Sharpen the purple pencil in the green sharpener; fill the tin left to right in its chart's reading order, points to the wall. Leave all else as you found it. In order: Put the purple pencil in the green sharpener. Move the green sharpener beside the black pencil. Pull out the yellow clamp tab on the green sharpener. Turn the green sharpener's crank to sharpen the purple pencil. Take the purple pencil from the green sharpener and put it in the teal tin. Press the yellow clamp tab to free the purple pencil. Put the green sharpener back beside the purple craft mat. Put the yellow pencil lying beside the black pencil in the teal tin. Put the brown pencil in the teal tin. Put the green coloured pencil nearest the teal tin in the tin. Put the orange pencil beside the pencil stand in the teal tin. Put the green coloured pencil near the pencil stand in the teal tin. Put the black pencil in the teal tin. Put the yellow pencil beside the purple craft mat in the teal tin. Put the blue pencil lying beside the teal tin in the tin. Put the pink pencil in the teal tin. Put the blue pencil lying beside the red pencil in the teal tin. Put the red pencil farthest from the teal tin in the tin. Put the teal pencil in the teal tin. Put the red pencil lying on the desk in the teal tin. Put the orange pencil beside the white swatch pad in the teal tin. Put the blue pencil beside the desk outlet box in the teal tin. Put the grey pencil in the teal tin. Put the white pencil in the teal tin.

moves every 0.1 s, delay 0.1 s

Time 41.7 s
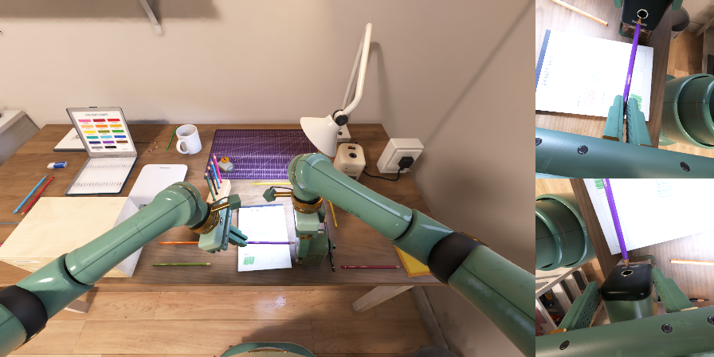C550 R522639311498597475503525597070e582595285 L486641312554584500499500400006e402601265 E500550

L502500500500501500500
L504500501500502500500
L504499502500502500500
L504499501
L505500500
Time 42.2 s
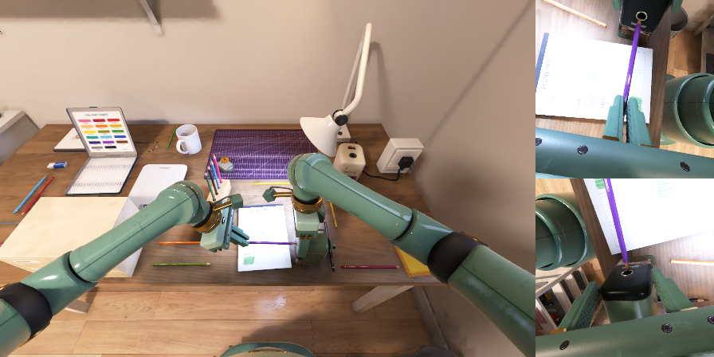C550 R522639311498597475503525597070e582595285 L487641312554584498497500400006e403601266 E500550

L506500499
L506499499
L506499500
L505499500
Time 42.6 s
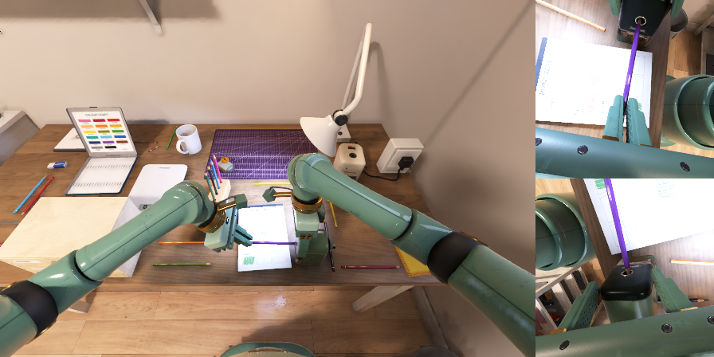C550 R522639311498597475503525597070e582595285 L489642312554584498497500400006e405601267 E500550

L505499499
L506499499
L506500499
L505500499
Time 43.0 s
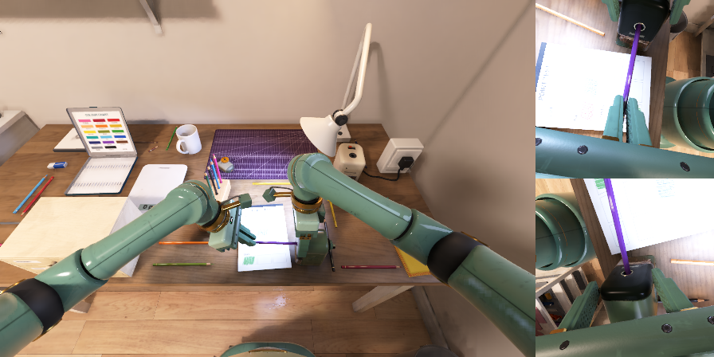C550 R522639311498597475502525597070e582595285 L492641312554584498497500400006e407602268 E500550

L505499499
L506499500
L506499500
L505499500
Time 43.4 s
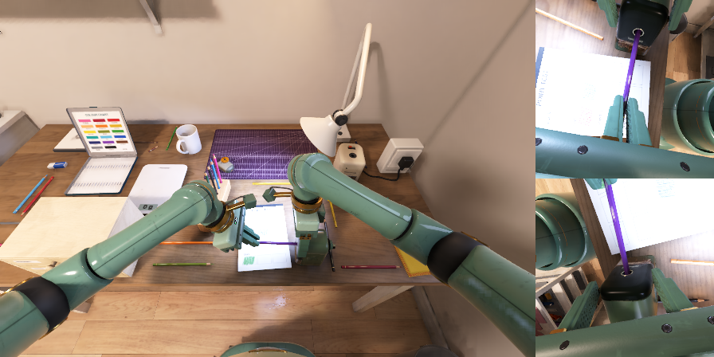C550 R522639311498597475502525597070e582595285 L494641312554584498497500400006e408602269 E500550

L505499499
L506500499
L506500498
L506499499
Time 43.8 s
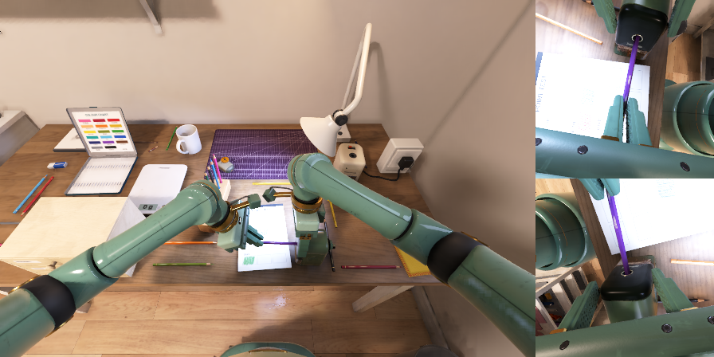C550 R522639311498597475502525597070e582595285 L497641312554584498497500400006e410603269 E500550

L506499499
L505500500
L505500500
L506499499
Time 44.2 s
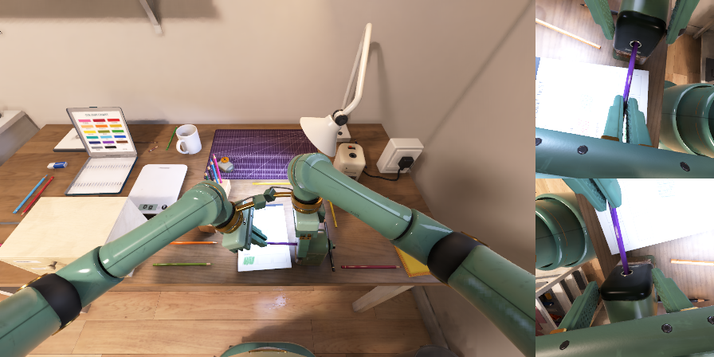C550 R522639311498597475502525597070e582595285 L499641312554584498497500400006e412603270 E500550

L506499499
L505499499
L499500500
L498500500
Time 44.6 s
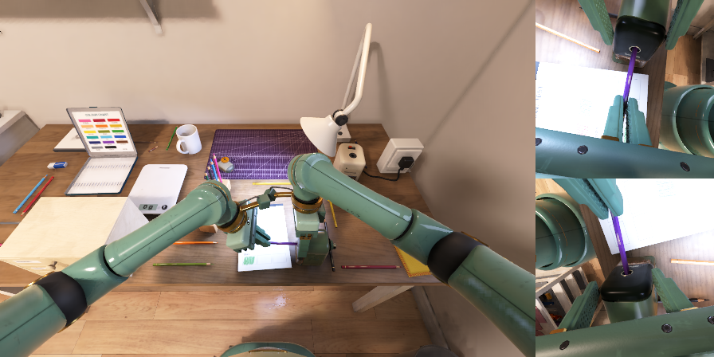C550 R522639311499597475503525597070e582595285 L501641312554584498497500400006e414604271 E500550

hold
hold
hold
hold
R497499500 L499499499500501500500
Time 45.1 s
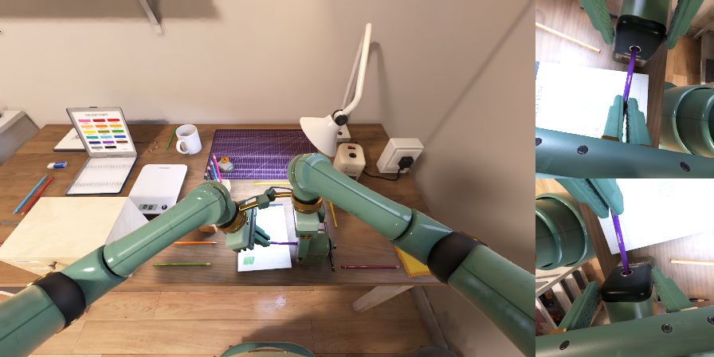C550 R522639310499597475502525597070e581595285 L501641312554584498497500400006e413604271 E500550

R495499500
R493499500
R491499500
R490499500
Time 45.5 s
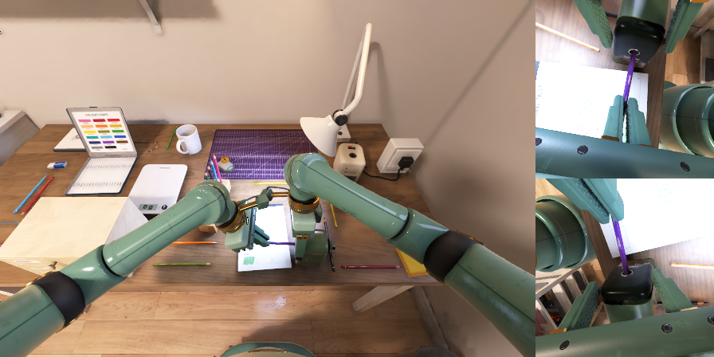C550 R520639311499597475503525597070e580595285 L500641312554584498496500400006e413603271 E500550

R491499500
R493499500
R496499500500500500530
hold
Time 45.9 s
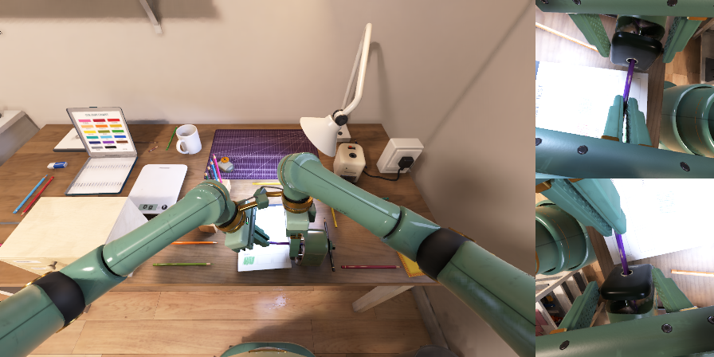C550 R517639311499597475503525597070e577595286 L500641312554584498496500400006e413603271 E500550

R498499499
hold
L501500500500500500520
hold
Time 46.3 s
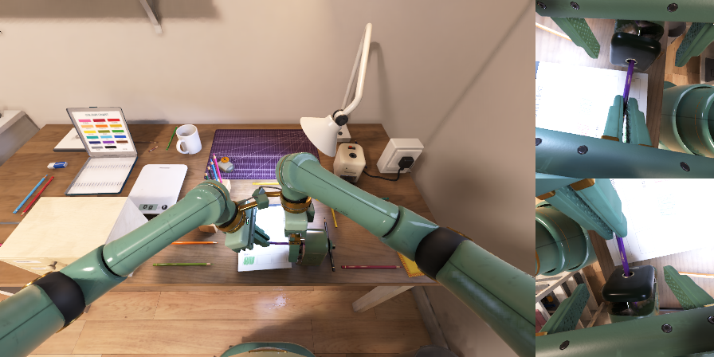C550 R516638311499597475503525597100e577595287 L500641312554584498496500400006e413603271 E500550

hold
hold
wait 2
R502493500 L500496499
R504486500 L500491499
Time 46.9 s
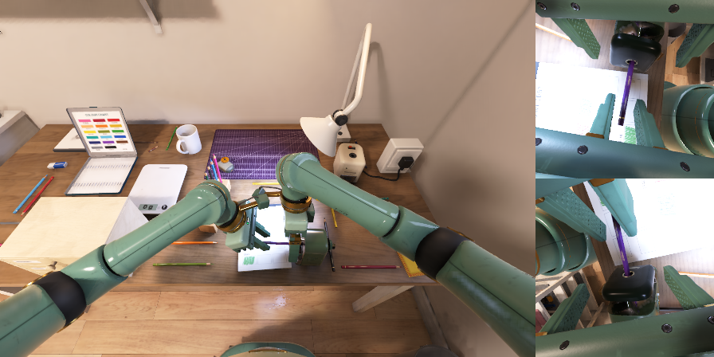C550 R516638311499597475503525597100e577595287 L501641312554584498496500400026e413603271 E500550

R505481500 L500487500
R507479499500500501496 L502483501500500500537
R515482499500500502500e518492500 L510475500500500501500
R526487498501501504496e527498491 L522470499500500502540
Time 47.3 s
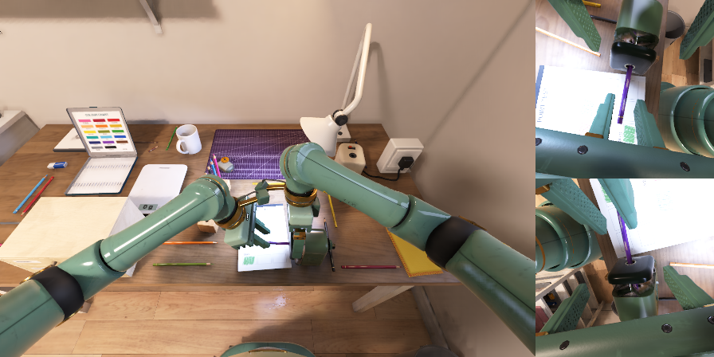C550 R519631311498597475502525597096e581590290 L501636312554584498496500400041e413602273 E500550

R532493498503502509500e535508476 L539479498500500505537
R533497498504502515496e536516463 L551492496500500507500
R532499498505502518500e534520453 L548500496501500505500
R531500497507503520496e529520448 L537504496501500502500
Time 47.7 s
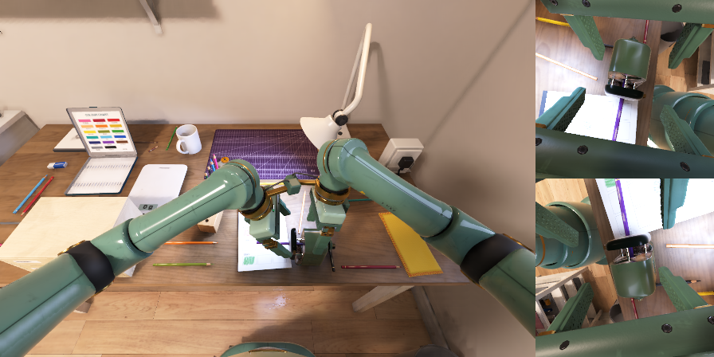C550 R531627310484597479501521598088e595593280 L516628311548588498496500400100e426598283 E500550

R529502497507504520500e522520444 L519504497
R528505498507504520496e513519444 L506502499
R526511499507503521500e503519446 L500500500
R524517499507503520496
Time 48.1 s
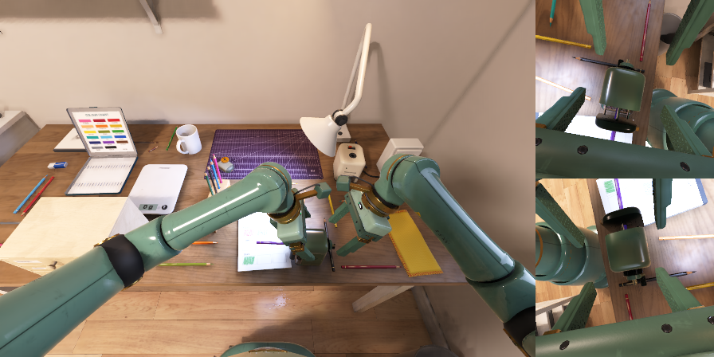C550 R544628309454589491501511599080e605601257 L526629310546589499496500400100e436599285 E500550

R518524500507504518500
R510530501506503515496
R504532501504502509500
R501530501502501504496e479512492
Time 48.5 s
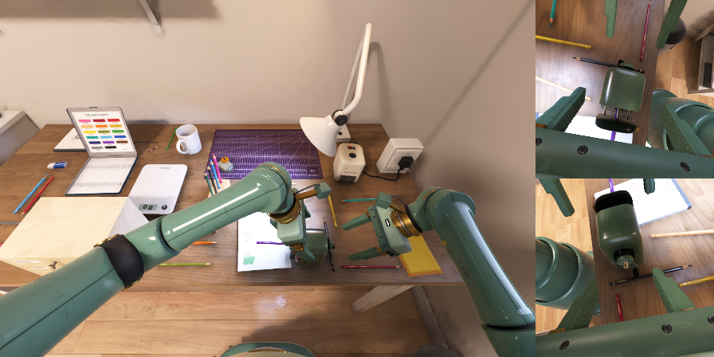C550 R552638309431573502504502600072e599609239 L526629310547588499496501400100e436599285 E500550

R500519500
R499507500500500500496
hold
R499499500500500500496
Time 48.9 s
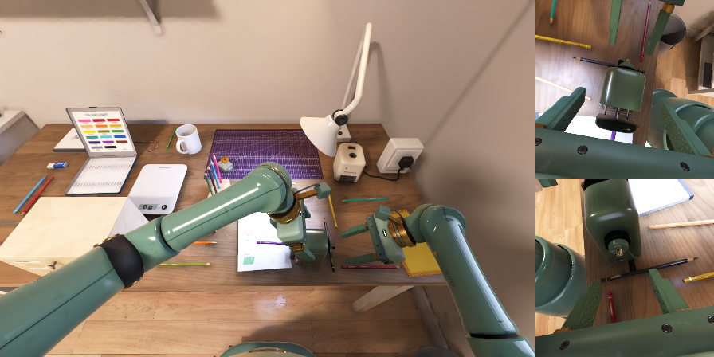C550 R553647309428570503505500600064e594612236 L526629310547588499496500400100e436599285 E500550

hold
R500499499500500500496
hold
R500500500500500500496
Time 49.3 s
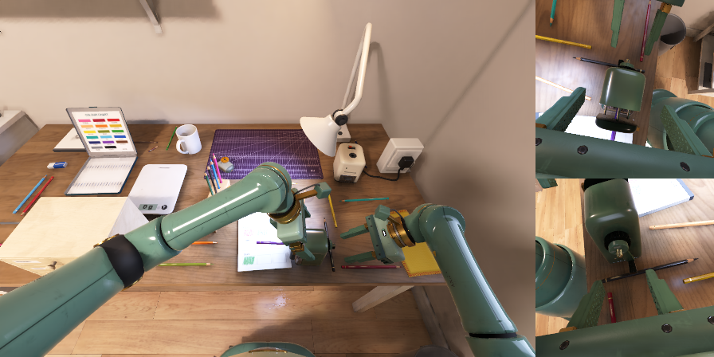C550 R553646309428570503505500600056e594612236 L526629310547588499496501400100e436599285 E500550

hold
R500500500500500500496
hold
R500499499500500500496
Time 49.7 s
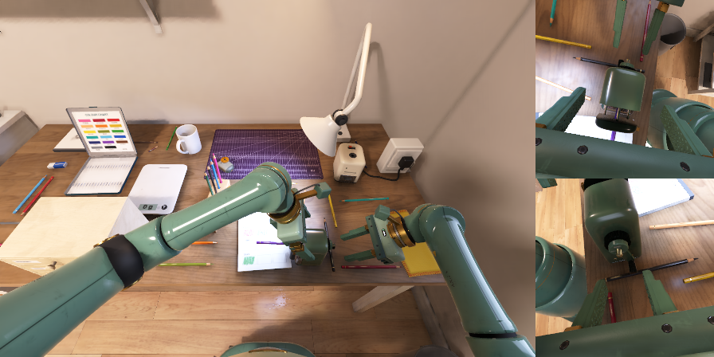C550 R553647309428570503505500600048e594612236 L526629310547588499496500400100e436599285 E500550

hold
R500500500500500500496
hold
R499500501500500500494 L500501500
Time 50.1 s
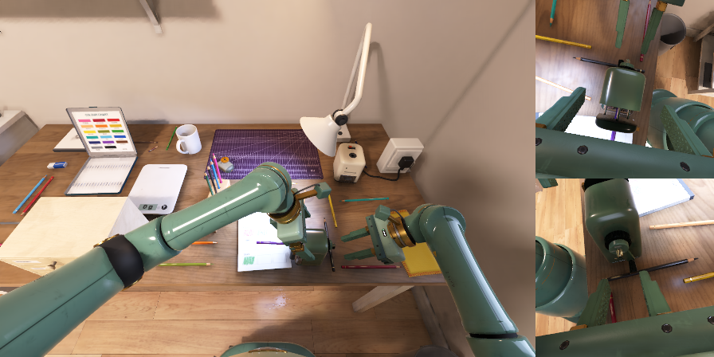C550 R553646309428570503505500600040e594612236 L526629310547588499496501400100e436599285 E500550

R494505506 L505510500
R490512511 L511521499
R488514509 L513525500
R488512503 L512522500500500500493
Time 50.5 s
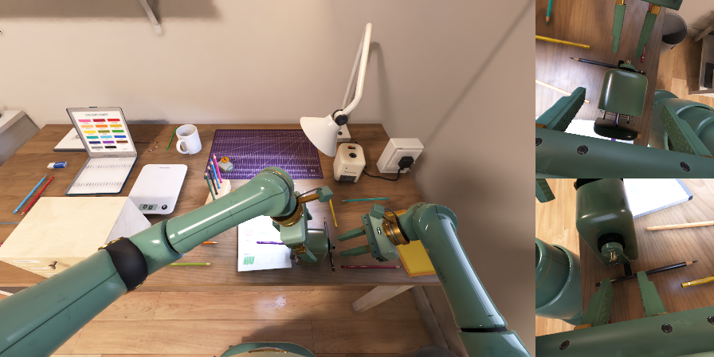C550 R551649312428570503505501600034e592613239 L529633310546589498496500400100e438600284 E500550

R492507500 L509514500
R496504499 L504508499500500500495
hold
hold
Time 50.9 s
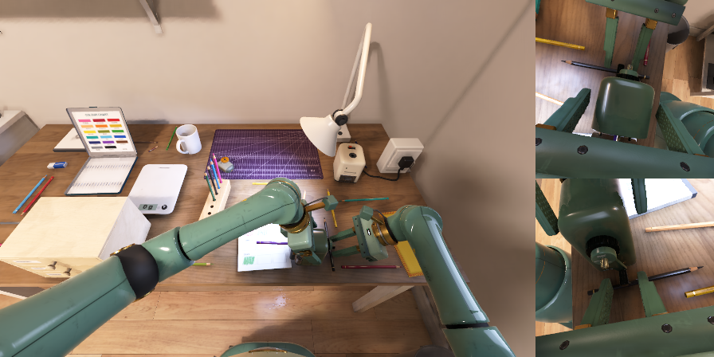C550 R547653313428570503505500600034e588614240 L532641310546589498496500400088e442602282 E500550

R500500500500500500493 L500499500500500500493
hold
R500499500500500500493 L501500500500500500493
hold
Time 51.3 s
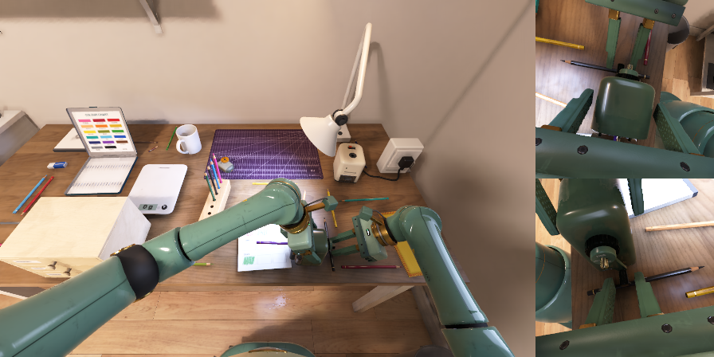C550 R547653313428570503505501600027e588614240 L532641310546589498496500400081e442602282 E500550

R500499500500500500493 L500499499500500500493
hold
R500500499500500500495 L500500500500500500493
L500500500
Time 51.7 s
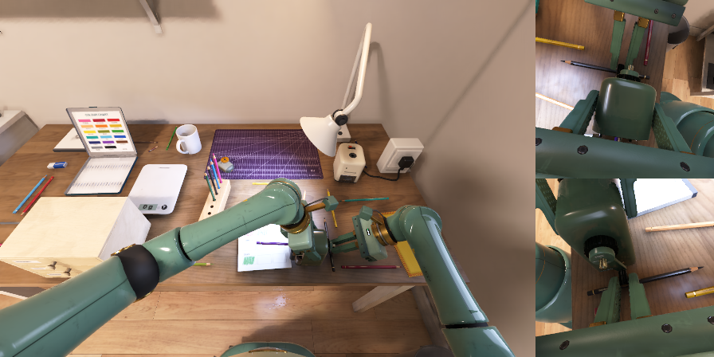C550 R547653313428570503505501600012e588614240 L533641310546589498496500400067e442602282 E500550

L500500499501500500493
L500500499501500500504
R500500500500500500497
R500500500500500500497 L500500500
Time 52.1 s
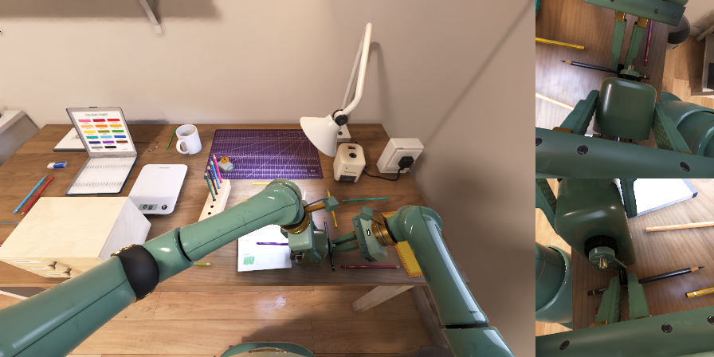C550 R547653313428570503505501600010e588614240 L533641310546589498496500400067e442602282 E500550

R500500500500500500497
R500500500500500500497
R500500500500500500497
R500500500500500500497
R500500500500501500497
R500500500500501500497
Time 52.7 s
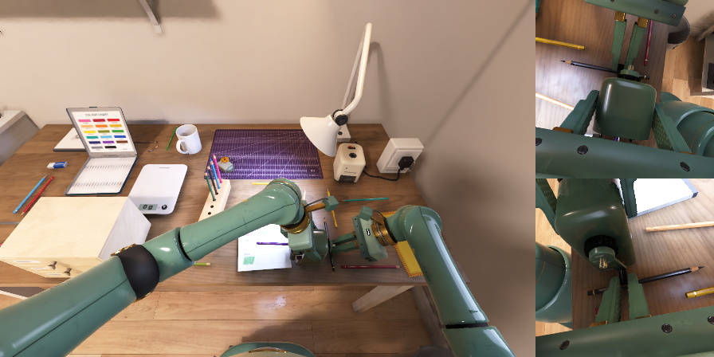C550 R547653313428570503505501600010e588614240 L533641310546589498496500400067e442602282 E500550

R500500498
R499500485500500500497e498501485
R499499470501500500497e499501470
R498488466501500500500e506498468
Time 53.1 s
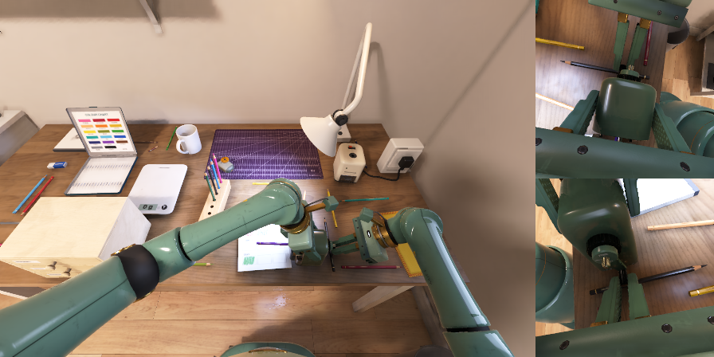C550 R547654310429570503505501600010e588614237 L533641310546589498496500400067e442602281 E500550

R498476472e513495475
R498467485499499500500e518492491
R498463497e520491505
R499466512e518492520
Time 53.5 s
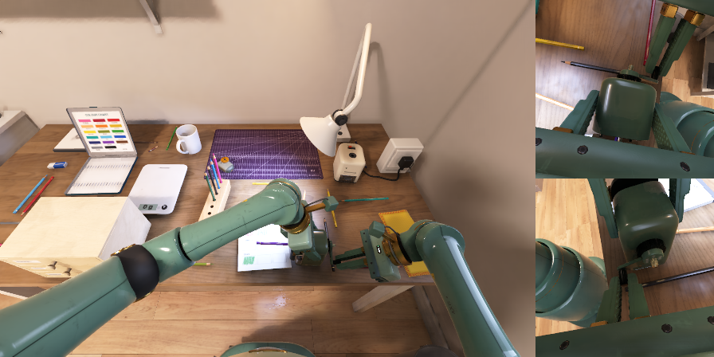C550 R546645299429570504506500600010e592613226 L533641310546589498496500400067e442602282 E500550

R500473524e513494531
R501484534500500501497e505496537
R501496539500500500497e496499538
R500513536
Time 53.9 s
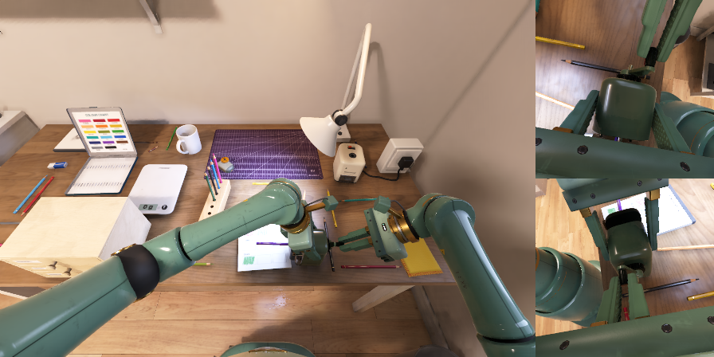C550 R547633309428570503505501600010e598610238 L533641311546589498497500400067e442602282 E500550

R500525529
R499533515501501500500
R499537502
R498534487e484510483
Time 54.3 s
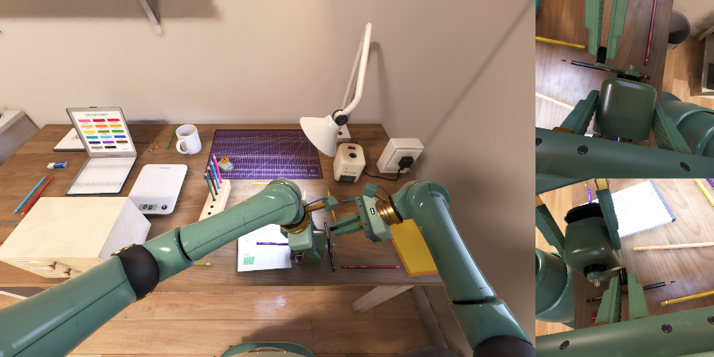C550 R547642320428570503504501600010e592611248 L533641310546589498497500400067e442602282 E500550

R498527475e488509473
R498515466500500500497e496505465
R499503462500500500497e503501462
R499488465e509498466
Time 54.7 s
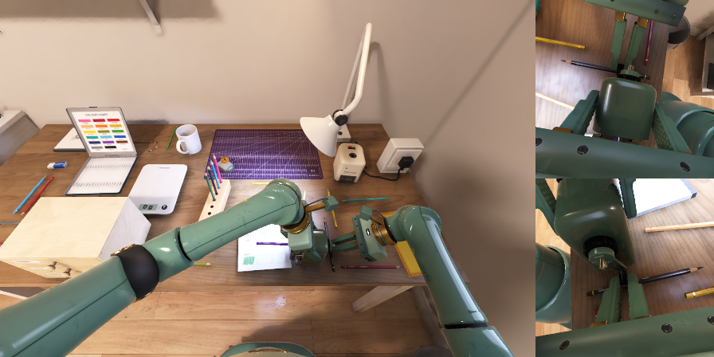C550 R547654311428570503505500600010e588614238 L533641310546589498496500400067e442602282 E500550

R499475471e514494474 L500500500
R499466484e518492489
R499463498e520491505
R500466514500500501497e518492520 L500500500500500500500
